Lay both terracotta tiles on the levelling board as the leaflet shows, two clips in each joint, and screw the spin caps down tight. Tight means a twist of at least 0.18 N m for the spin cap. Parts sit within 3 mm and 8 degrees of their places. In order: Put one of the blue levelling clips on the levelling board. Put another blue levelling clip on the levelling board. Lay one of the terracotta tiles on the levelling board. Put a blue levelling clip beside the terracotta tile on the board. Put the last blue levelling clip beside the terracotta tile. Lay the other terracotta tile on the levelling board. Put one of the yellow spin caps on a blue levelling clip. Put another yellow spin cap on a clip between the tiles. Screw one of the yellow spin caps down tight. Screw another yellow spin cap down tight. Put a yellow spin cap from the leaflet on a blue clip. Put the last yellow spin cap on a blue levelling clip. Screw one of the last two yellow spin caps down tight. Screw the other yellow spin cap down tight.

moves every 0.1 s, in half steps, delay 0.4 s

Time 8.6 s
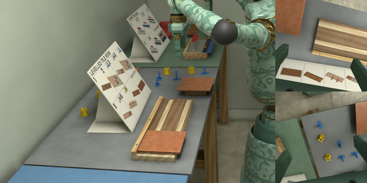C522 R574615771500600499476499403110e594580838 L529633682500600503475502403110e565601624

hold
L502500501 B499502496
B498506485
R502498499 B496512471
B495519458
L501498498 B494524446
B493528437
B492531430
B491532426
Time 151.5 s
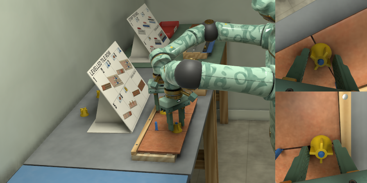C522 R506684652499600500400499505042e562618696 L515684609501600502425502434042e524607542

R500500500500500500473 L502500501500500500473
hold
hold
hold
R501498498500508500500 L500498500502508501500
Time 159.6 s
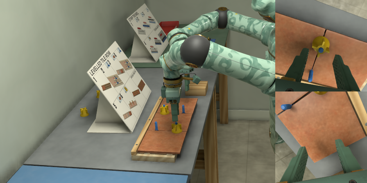C522 R528670672499600500416499555050e580611718 L515674609499600502494502400044e530591545

R570488565 L471488437517468499500e508518404
R557492555 L469488436517468499500e509532400
R541494537 L467488436516468501500
R523496522 L467488436515466498500
L469486436515466498500
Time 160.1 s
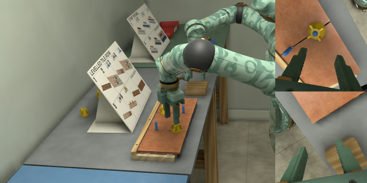C522 R547667691498600500416499555050e603611733 L510672600497599510550510414050e531590534

L470490434517466499500
R501500498500500500500 L468492434517468499500e531540424
L468494434518468497500e531544432
L468494434516466494500e535534440
R500498500 L469494436516466494500
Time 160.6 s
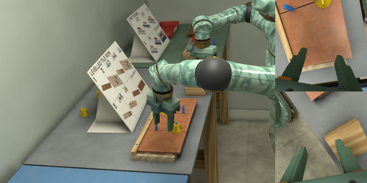C522 R554666698499600500416499555050e616612737 L502668583493597524574522436050e536597510

L469494436519468493500
L467496436519468493500
L467498436519470491500
L467500436519470491500
L467502436519470491500
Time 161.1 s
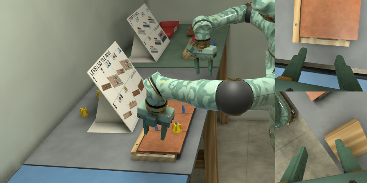C522 R554666698499600500416499555050e616612737 L494667565487592537590527466050e545606493

L470502434520470489500
L470504434520470489500
L469504436520470489500
L469504436521472487500
L467504436521472487500
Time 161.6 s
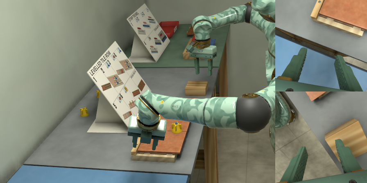C522 R554666698499600500416499555050e616612737 L485667548482585549598522498050e554613483

L467504438520472489500
L471504445517474491500
L478502454514478494500
L487500473509488497500
L497500491
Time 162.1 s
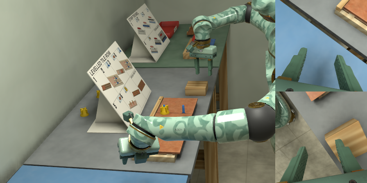C522 R554666698499600500416499555050e616612737 L477668532477578558596510524050e557618480

hold
hold
hold
B502502496
B505504488
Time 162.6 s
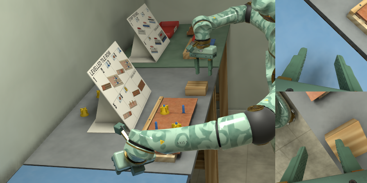C522 R554666698499600500416499555050e616612737 L472669522472572563592501539050e557620480

B508507480
B512510472
B516512464
B518514457
B521516452
B523518447
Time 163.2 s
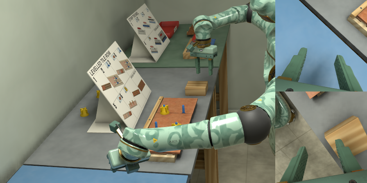C522 R555666700499600500418499558050e618612737 L468669527474572564593501536050e551620482

B525519443
B526520440
B527520438
B527520438
B527520439
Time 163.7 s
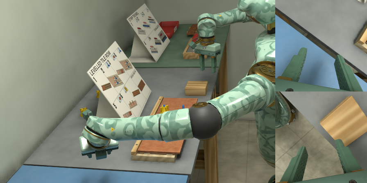C522 R561666708499600500429499570050e629612734 L447669551485572567598501521050e522620493

B526519442
B524518445
B522517450
B519515455
B516513462
